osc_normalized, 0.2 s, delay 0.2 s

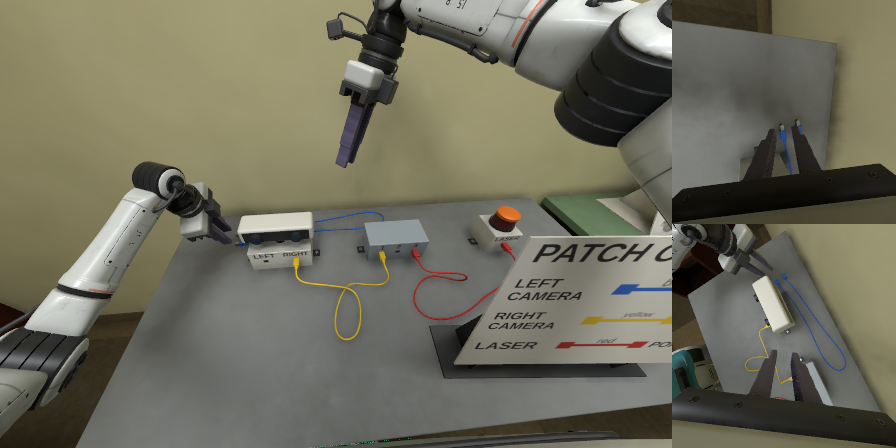R 582 -56 312, -9 28 -96, 82 -52 -23, 26. L 600 283 71, 32 -5 -95, 94 17 31, 29. Base. Head -4 46. Camera 150 -5 557, 70 -5 -72, -7 -100 0

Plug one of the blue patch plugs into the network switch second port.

[0.000, 0.000, 0.000, 0.000, 0.000, 0.000, 0.60, 0.004, -0.005, -0.033, 0.000, 0.000, 0.035, 0.55, 0.000, 0.000, 0.000, 0.000, 0.000]
